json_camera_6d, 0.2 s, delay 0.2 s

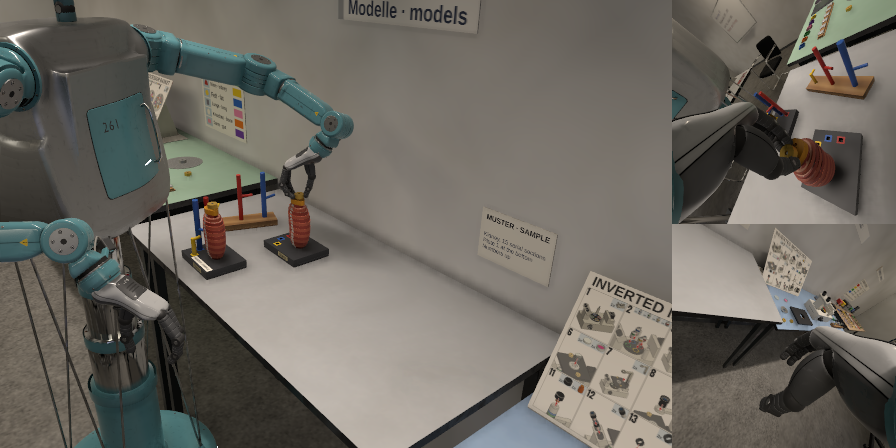R -303 206 943, 1 91 41, 97 9 -23, 65, tips 15 7 125, 21 87 126, 4 87 125. L -101 -85 1566, 0 91 40, 100 3 -6, 19, tips 16 -29 124, 21 -63 125, 4 -64 125. Base. Camera 750, 0 -91 -41
{"right": {"position": [-0.303, 0.206, 0.943], "rotation": [0.245, -0.396, 0.885, 0.969, 0.092, -0.227], "gripper": 0.065, "thumb": [0.015, 0.007, 0.125], "index": [0.021, 0.087, 0.126], "middle": [0.004, 0.087, 0.125]}, "left": {"position": [-0.101, -0.085, 1.566], "rotation": [0.069, -0.403, 0.913, 0.998, 0.032, -0.061], "gripper": 0.019, "thumb": [0.016, -0.029, 0.124], "index": [0.021, -0.063, 0.125], "middle": [0.004, -0.064, 0.125]}, "base": [0.000, 0.000, 0.000]}

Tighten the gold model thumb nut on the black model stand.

{"right": {"position": [-0.303, 0.206, 0.943], "rotation": [0.245, -0.397, 0.885, 0.969, 0.092, -0.227], "gripper": 0.065, "thumb": [0.015, 0.007, 0.125], "index": [0.021, 0.087, 0.126], "middle": [0.004, 0.087, 0.125]}, "left": {"position": [-0.102, -0.084, 1.564], "rotation": [0.371, -0.377, 0.848, 0.928, 0.155, -0.338], "gripper": 0.004, "thumb": [0.013, -0.037, 0.123], "index": [0.021, -0.060, 0.125], "middle": [0.004, -0.063, 0.125]}, "base": [0.000, 0.000, 0.000]}
